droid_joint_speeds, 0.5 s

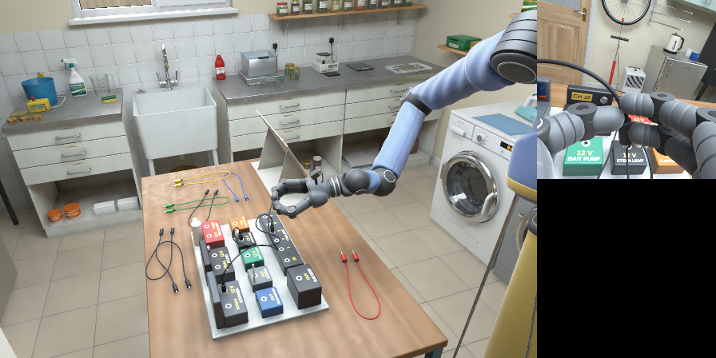R joints -47 47 6 128 49 -32 114, 491 -680 216, 81 -55 -19, -52 -83 18, 0, tips 0 -14 158, 15 3 160, -15 13 160. Torso joints 943. Base. Camera 1113 111 871, -53 -69 -50, -78 63 -3

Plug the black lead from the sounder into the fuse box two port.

[0.12, -0.25, -0.14, -0.41, -0.04, 0.62, 0.39, 1.00, 0.000, 0.000, 0.000, 0.000, 0.000, 0.000, 0.000, 0.000, 0.000, 0.000, 0.000, 0.000, -0.002]
